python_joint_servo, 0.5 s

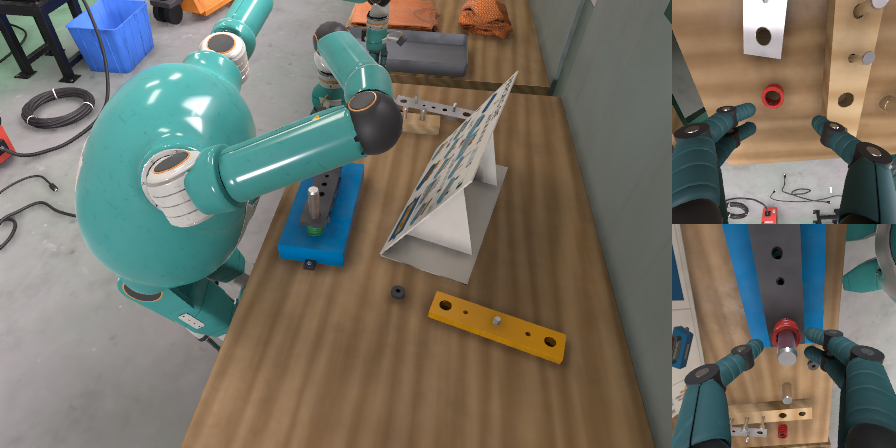R joints 132 34 -74 110 111 -87 -59, 329 62 145, -1 0 -100, -96 28 1, 44, tips 0 -31 146, 12 30 147, -12 30 147. L joints 111 102 -86 100 -75 87 -89, 462 444 98, -1 0 -100, -36 -93 0, 60, tips 0 39 145, 12 -38 146, -12 -39 146. Torso joints 405. Base. Camera 310 -838 784, 2 70 -71, 100 -4 -1
right.servo_j([2.306, 0.599, -1.299, 1.924, 1.945, -1.520, -1.024])
right.gripper.move(0.044)
right.move_thumb(0.000, -0.031, 0.146)
right.move_index(0.012, 0.030, 0.147)
right.move_middle(-0.012, 0.030, 0.147)
left.servo_j([1.939, 1.776, -1.497, 1.753, -1.307, 1.512, -1.546])
left.gripper.move(0.060)
left.move_thumb(0.000, 0.039, 0.145)
left.move_index(0.012, -0.038, 0.146)
left.move_middle(-0.012, -0.039, 0.146)
torso.move(0.405)
base.move(0.000, 0.000, 0.000)

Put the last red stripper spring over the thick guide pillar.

right.servo_j([2.364, 0.802, -1.225, 1.979, 2.084, -1.612, -0.997])
right.gripper.move(0.046)
right.move_thumb(0.000, -0.032, 0.146)
right.move_index(0.012, 0.032, 0.146)
right.move_middle(-0.012, 0.031, 0.147)
left.servo_j([1.891, 1.755, -1.525, 1.705, -1.326, 1.443, -1.590])
left.gripper.move(0.061)
